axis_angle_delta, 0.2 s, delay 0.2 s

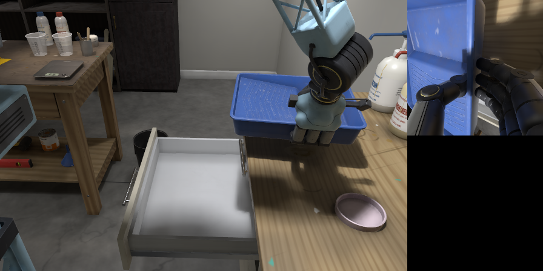R 318 -715 1019, 54 -8 -84, -83 12 -55, 0, tips 0 -14 175, 30 10 178, 0 10 178, -30 10 178. Camera -374 -472 1443, 84 2 -54, 3 -100 1

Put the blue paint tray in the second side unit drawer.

position: 0.8 8.1 0.6; rotation: 0.02 -0.03 -1.00 12.5; gripper: 0.0; thumb: 0.0 1.7 -0.8; index: 0.0 -1.0 -0.4; middle: 0.0 -1.0 -0.4; ring: 0.0 -1.0 -0.4
